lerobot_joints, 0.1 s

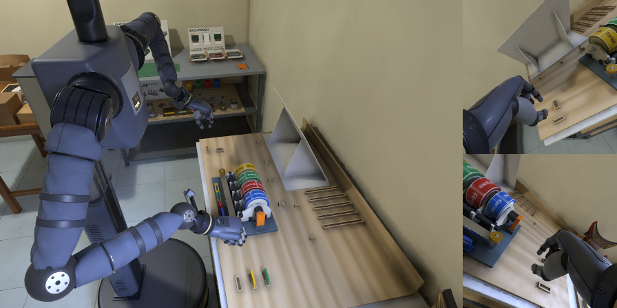R joints -18 45 -27 122 -9 -43 52, 396 -229 108, 23 3 -97, 96 13 23, 12, tips 15 28 124, 15 65 125, 6 43 74, -10 40 66, -21 39 59. L joints -33 90 -31 140 -18 -57 107, 299 331 175, 9 2 -100, -99 -13 -9, 9, tips 15 -30 124, 15 -64 126, 6 -44 74, -10 -40 66, -22 -39 60. Torso joints 847. Base. Camera 358 -786 891, 4 78 -62, 100 -5 -1
{"right_j1.pos": -17.7, "right_j2.pos": 45.2, "right_j3.pos": -26.7, "right_j4.pos": 121.5, "right_j5.pos": -9.4, "right_j6.pos": -43.2, "right_j7.pos": 51.7, "right_grip.pos": 12, "right_thumb_x.pos": 14.9, "right_thumb_y.pos": 27.7, "right_thumb_z.pos": 124.5, "right_index_x.pos": 15.4, "right_index_y.pos": 65.4, "right_index_z.pos": 125.2, "right_middle_x.pos": 6.2, "right_middle_y.pos": 43.5, "right_middle_z.pos": 74.4, "right_ring_x.pos": -10.0, "right_ring_y.pos": 40.0, "right_ring_z.pos": 65.9, "right_little_x.pos": -21.4, "right_little_y.pos": 39.1, "right_little_z.pos": 59.4, "left_j1.pos": -32.5, "left_j2.pos": 90.0, "left_j3.pos": -30.5, "left_j4.pos": 140.3, "left_j5.pos": -18.1, "left_j6.pos": -57.1, "left_j7.pos": 107.0, "left_grip.pos": 9, "left_thumb_x.pos": 14.8, "left_thumb_y.pos": -29.6, "left_thumb_z.pos": 124.4, "left_index_x.pos": 15.1, "left_index_y.pos": -63.7, "left_index_z.pos": 125.6, "left_middle_x.pos": 5.9, "left_middle_y.pos": -43.6, "left_middle_z.pos": 74.3, "left_ring_x.pos": -9.5, "left_ring_y.pos": -40.3, "left_ring_z.pos": 66.1, "left_little_x.pos": -21.6, "left_little_y.pos": -39.4, "left_little_z.pos": 59.5, "t1.pos": 847.3, "forward.pos": 0.0, "left.pos": 0.0, "turn_left.pos": 0.0}

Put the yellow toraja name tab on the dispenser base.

{"right_j1.pos": -16.0, "right_j2.pos": 49.8, "right_j3.pos": -24.7, "right_j4.pos": 116.9, "right_j5.pos": -3.9, "right_j6.pos": -37.6, "right_j7.pos": 51.8, "right_grip.pos": 12, "right_thumb_x.pos": 15.1, "right_thumb_y.pos": 27.7, "right_thumb_z.pos": 124.5, "right_index_x.pos": 15.2, "right_index_y.pos": 66.1, "right_index_z.pos": 125.3, "right_middle_x.pos": 6.1, "right_middle_y.pos": 43.4, "right_middle_z.pos": 74.5, "right_ring_x.pos": -10.1, "right_ring_y.pos": 40.3, "right_ring_z.pos": 65.7, "right_little_x.pos": -21.3, "right_little_y.pos": 39.2, "right_little_z.pos": 59.4, "left_j1.pos": -32.5, "left_j2.pos": 89.9, "left_j3.pos": -30.5, "left_j4.pos": 140.3, "left_j5.pos": -18.0, "left_j6.pos": -57.1, "left_j7.pos": 106.8, "left_grip.pos": 9, "left_thumb_x.pos": 14.9, "left_thumb_y.pos": -29.6, "left_thumb_z.pos": 124.4, "left_index_x.pos": 14.7, "left_index_y.pos": -63.5, "left_index_z.pos": 125.5, "left_middle_x.pos": 5.8, "left_middle_y.pos": -43.7, "left_middle_z.pos": 74.5, "left_ring_x.pos": -9.6, "left_ring_y.pos": -40.1, "left_ring_z.pos": 65.9, "left_little_x.pos": -21.4, "left_little_y.pos": -39.4, "left_little_z.pos": 59.6, "t1.pos": 847.3, "forward.pos": 0.0, "left.pos": 0.0, "turn_left.pos": 0.0}
